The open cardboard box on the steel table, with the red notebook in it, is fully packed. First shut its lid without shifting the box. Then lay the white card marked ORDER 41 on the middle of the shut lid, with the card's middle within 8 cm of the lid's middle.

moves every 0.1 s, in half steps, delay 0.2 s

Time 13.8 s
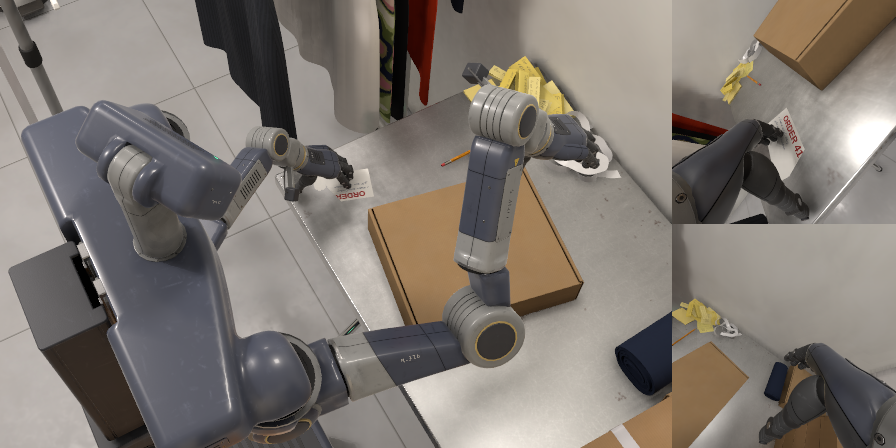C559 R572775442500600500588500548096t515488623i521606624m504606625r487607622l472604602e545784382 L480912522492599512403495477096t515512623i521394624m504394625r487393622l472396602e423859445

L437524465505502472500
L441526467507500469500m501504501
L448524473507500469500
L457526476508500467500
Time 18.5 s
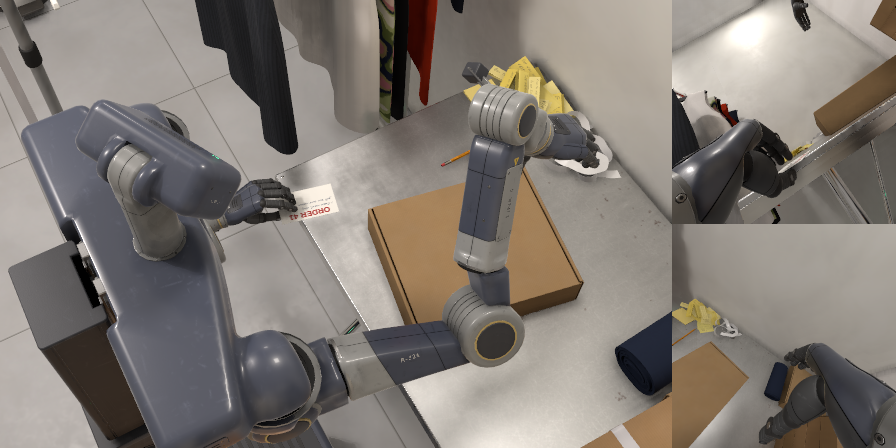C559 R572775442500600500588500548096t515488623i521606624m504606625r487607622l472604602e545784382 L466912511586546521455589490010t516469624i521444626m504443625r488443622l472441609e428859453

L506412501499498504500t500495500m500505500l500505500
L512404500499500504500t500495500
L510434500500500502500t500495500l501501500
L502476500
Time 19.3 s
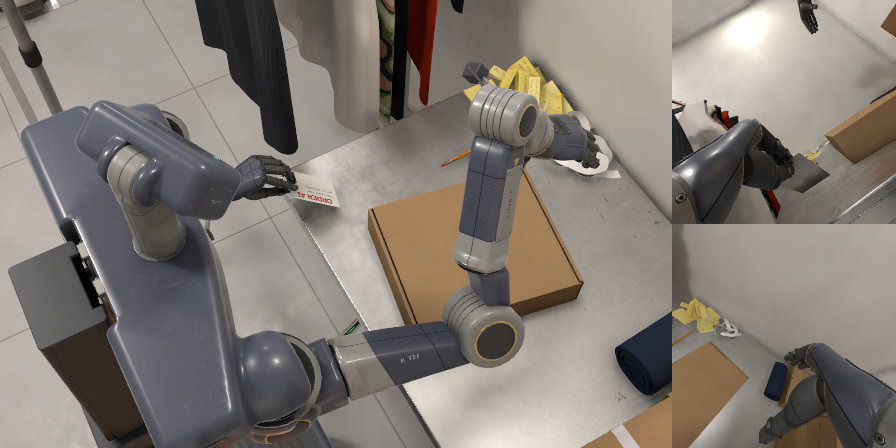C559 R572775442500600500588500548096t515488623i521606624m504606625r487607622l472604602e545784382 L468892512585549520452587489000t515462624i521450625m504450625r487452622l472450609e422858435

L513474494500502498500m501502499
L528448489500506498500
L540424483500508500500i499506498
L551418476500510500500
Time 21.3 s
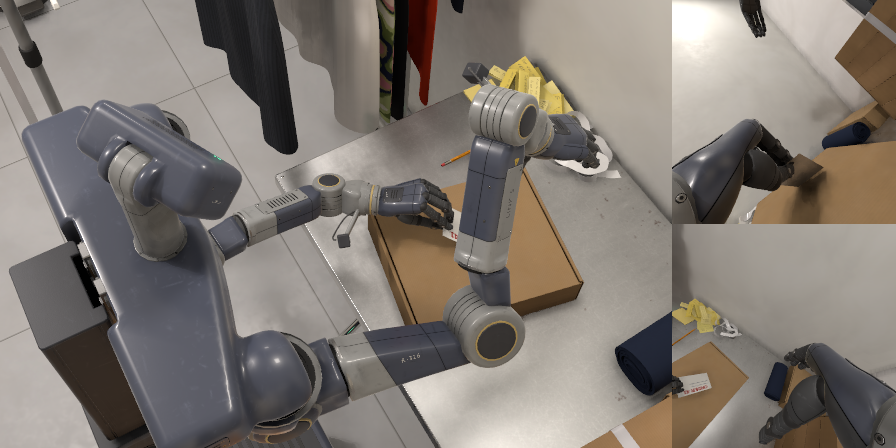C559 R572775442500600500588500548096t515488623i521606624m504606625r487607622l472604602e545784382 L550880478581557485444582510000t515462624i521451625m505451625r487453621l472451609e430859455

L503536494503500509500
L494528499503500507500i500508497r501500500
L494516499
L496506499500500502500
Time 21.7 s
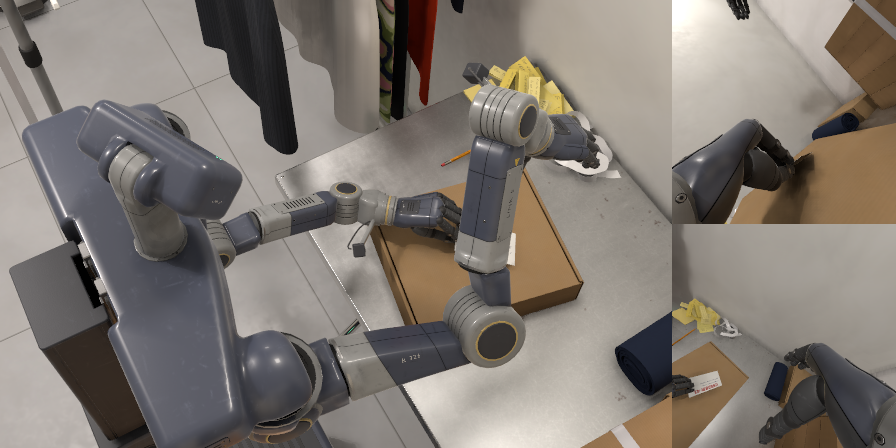C559 R572775442500600500588500548096t515488623i521606624m504606625r487607622l472604602e545784382 L553888477577562485439579512000t515463625i521451625m505450625r488453621l472451609e432859457

hold
Lr499500500
L498498500499500504500t501488496i499506498m500502499
L496496501500502510500t500496499i499502500m500501500r501500500
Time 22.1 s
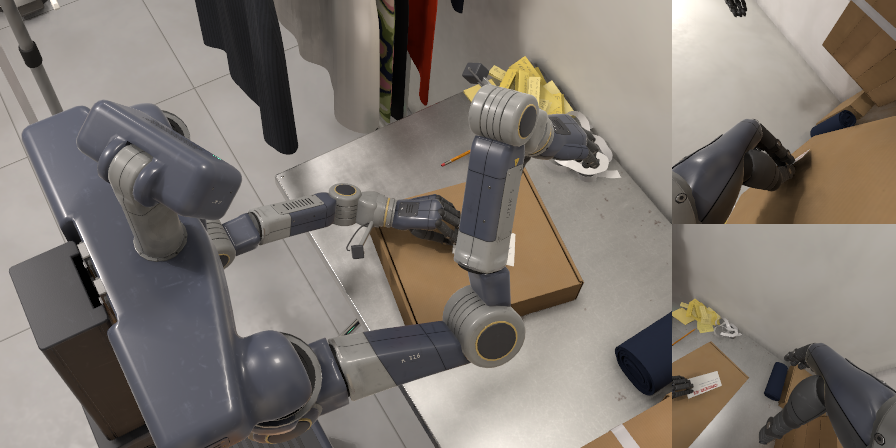C559 R572775442500600500588500548096t515488623i521606624m504606625r487607622l472604602e545784382 L553889477577562485439578512000t515463625i522451625m505450625r488452621l472451609e432859457

L493492503504502515500t500501500i500499500m500499500r501500500l500499500
L493488503503500517500t500501500i500498501m500498500r501498500l500497500
L493486503504500515500t500502499i500496501m500496500r500496500l500496500
L491488503502500511500t500502499i500494501m500495500r500495500l500495500
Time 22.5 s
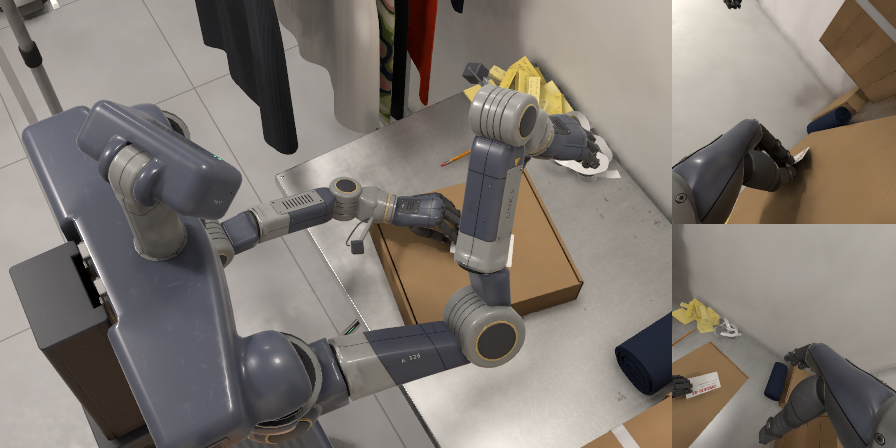C559 R572775442500600500588500548096t515488623i521606624m504606625r487607622l472604602e545784382 L552888477571569485432572514002t515467625i522451625m505449625r489452621l473450609e431859457

L487492502501500508500t500510499i500481500m500487500r500484501l500485500
L482496501t500518499i500469499m500485500r500481501l500482500
L473498503t500517500i500476498m500483500r499480500l500477500
L457494505t500508500i500488499m500486500r499489499
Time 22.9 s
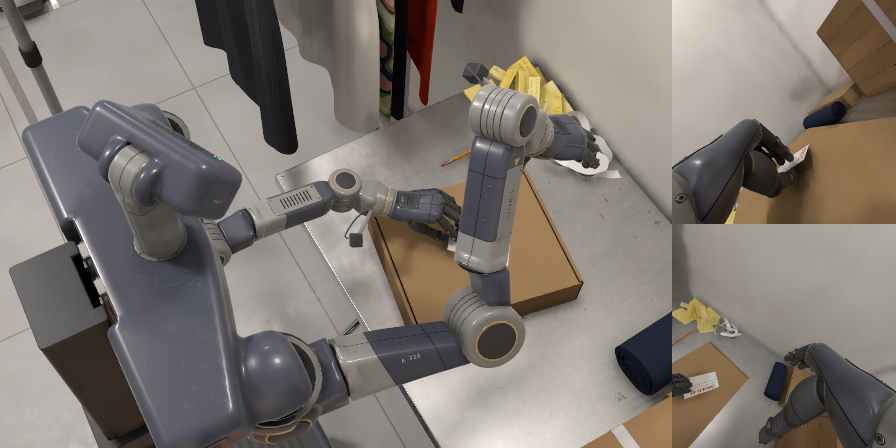C559 R572775442500600500588500548096t515488623i521606624m504606625r487607622l472604602e545784382 L549886478566574486428568514026t515476624i521434626m505436625r488436622l472435609e430859456

L444482508r499492499
L433464513
L431444514i500501500r500497500
L435430513
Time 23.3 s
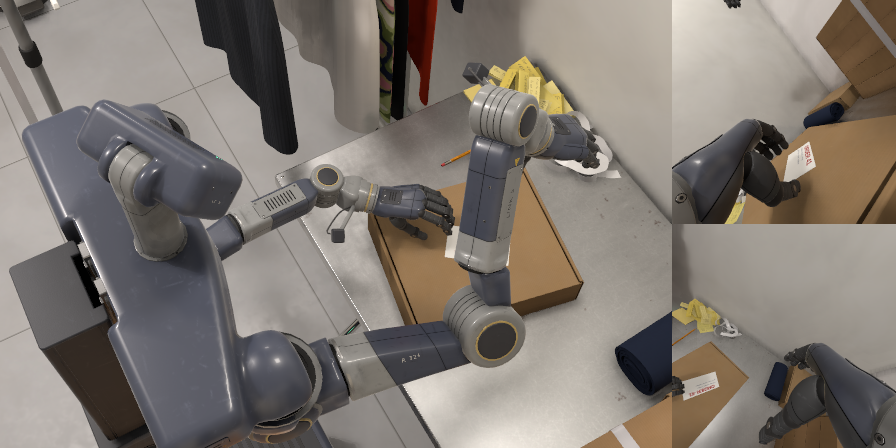C559 R572775442500600500588500548096t515488623i521606624m504606625r487607622l472604602e545784382 L538882480566574486428568514048t515485624i521422625m504423625r487423621l472420609e423860449

L443424510
L460438507
L477458504
L490478500
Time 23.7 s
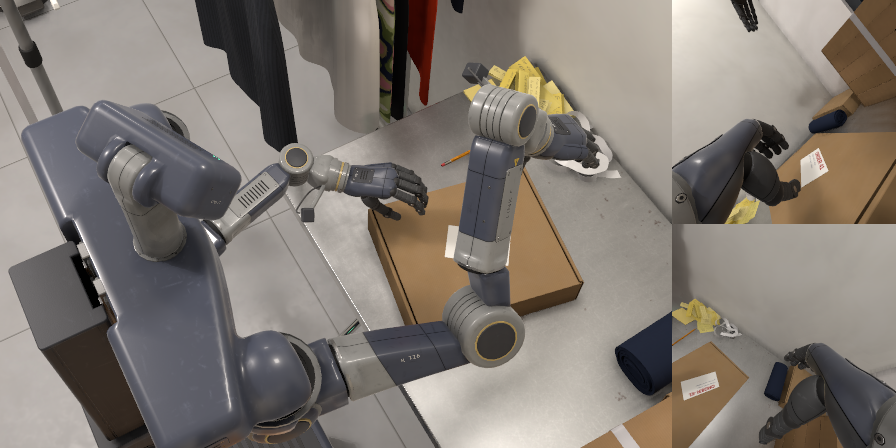C559 R572775442500600500588500548096t515488623i521606624m504606625r487607622l472604602e545784382 L526868483566574487428568514047t515485624i521422625m504422625r488422621l472420609e420859444

L496492499500500500500
hold
hold
hold
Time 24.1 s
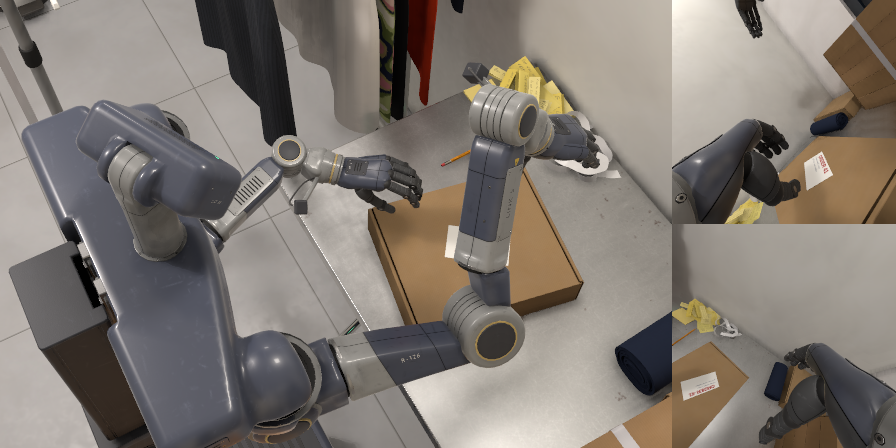C559 R572775442500600500588500548096t515488623i521606624m504606625r487607622l472604602e545784382 L525866483566574486428568514047t515485624i521422625m504422625r488422621l472420609e420859443

hold
hold
hold
hold
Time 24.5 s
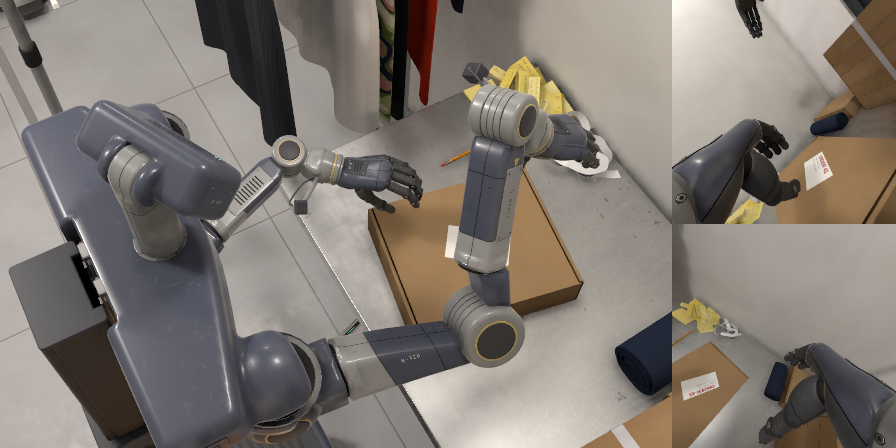C559 R572775442500600500588500548096t515488623i521606624m504606625r487607622l472604602e545784382 L525865483566574486428568514047t515485624i521422625m504422625r488422621l472420609e420859443

hold
hold
hold
hold
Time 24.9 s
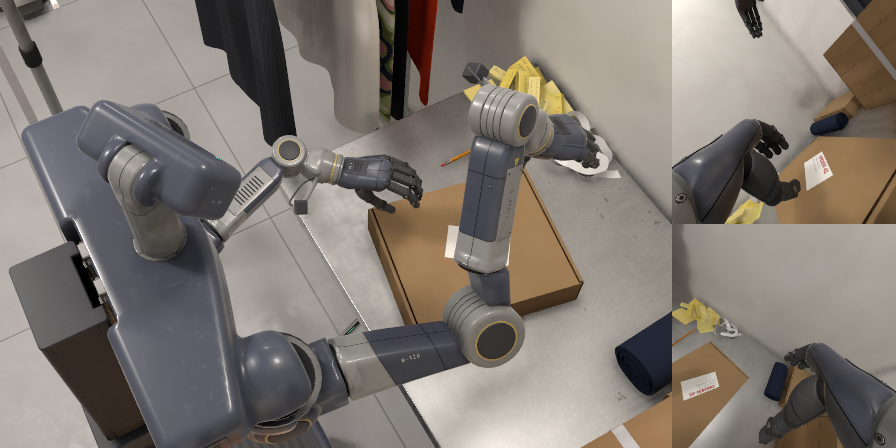C559 R572775442500600500588500548096t515488623i521606624m504606625r487607622l472604602e545784382 L525865483566574486428568514047t515485624i521422625m504422625r488422621l472420609e420859443

done
